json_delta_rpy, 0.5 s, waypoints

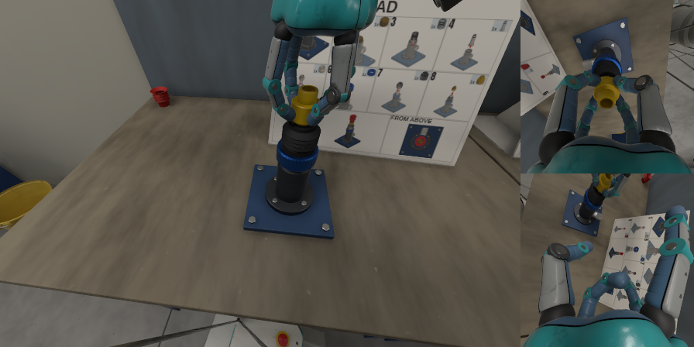R 398 -181 284, 18 69 -71, 97 -25 0, 56, tips 0 -35 123, 87 0 115, 0 34 123, 17 0 79. L 366 27 190, -1 -1 -100, -79 -61 2, 26, tips 0 19 122, 21 0 122, 0 -20 123, -19 0 122. Base. Head 16 48. Camera 152 22 302, 64 18 -74, 27 -96 0

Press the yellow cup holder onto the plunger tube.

{"right": {"position": {"x": -0.2, "y": 0.0, "z": 0.0}, "thumb": {"thumb_x": 0.0, "thumb_y": -0.2, "thumb_z": -0.8}, "index": {"index_x": 0.0, "index_y": 0.0, "index_z": 0.3}, "middle": {"middle_x": 0.0, "middle_y": -0.5, "middle_z": 0.3}, "ring": {"ring_x": 0.0, "ring_y": 0.0, "ring_z": 0.6}}, "left": {"position": {"x": -0.5, "y": 0.6, "z": -20.7}, "rotation": {"roll": 0.2, "pitch": 0.1, "yaw": 0.0}, "grip": 0.08, "thumb": {"thumb_x": 0.0, "thumb_y": -31.1, "thumb_z": -23.2}, "index": {"index_x": -41.2, "index_y": 0.0, "index_z": -34.4}, "middle": {"middle_x": 0.0, "middle_y": 42.1, "middle_z": -36.4}, "ring": {"ring_x": 40.1, "ring_y": 0.0, "ring_z": -35.3}}}
